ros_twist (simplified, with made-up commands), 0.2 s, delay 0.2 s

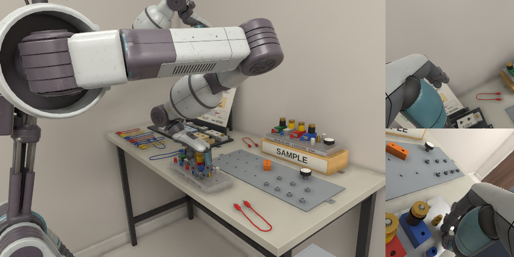R 482 -96 905, -2 -7 -100, 36 -93 5, 3, tips 21 46 153, 34 69 155, 8 69 154. L 752 159 1326, 0 0 -100, -100 0 0, 119, tips 22 14 152, 30 -130 154, 6 -130 154. Camera -125 -869 1372, 58 76 -29, 78 -62 -7

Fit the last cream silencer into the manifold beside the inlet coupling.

right_twist: {linear: {x: 0.001, y: 0.001, z: 0.007}, angular: {x: 0.00, y: 0.00, z: 0.00}}
right_gripper: {position: 0.011}
right_thumb: {thumb_x: 0.001, thumb_y: -0.016, thumb_z: 0.001}
right_index: {index_x: 0.001, index_y: 0.015, index_z: 0.001}
right_middle: {middle_x: 0.000, middle_y: 0.017, middle_z: 0.000}
left_twist: {linear: {x: 0.000, y: 0.000, z: 0.000}, angular: {x: 0.00, y: 0.00, z: 0.00}}
left_gripper: {position: 0.119}
left_thumb: {thumb_x: 0.000, thumb_y: 0.000, thumb_z: 0.000}
left_index: {index_x: 0.000, index_y: 0.000, index_z: 0.000}
left_middle: {middle_x: 0.000, middle_y: 0.000, middle_z: 0.000}
